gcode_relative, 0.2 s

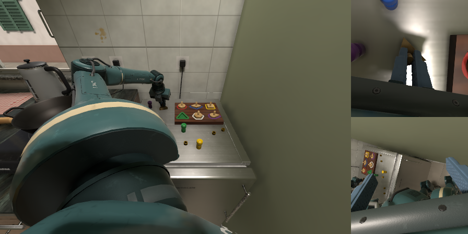R 187 -237 580, 60 31 -74, -2 -92 -40, 110. L 347 709 33, 24 25 -94, 73 -68 0, 9. Base. Head 60 38. Camera 72 75 469, 39 68 -62, 87 -50 0

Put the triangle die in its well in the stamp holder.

T2 G91 G1 X-0.3 Y-0.4 Z1.0 A0.0 B0.0 C0.0 S0.0
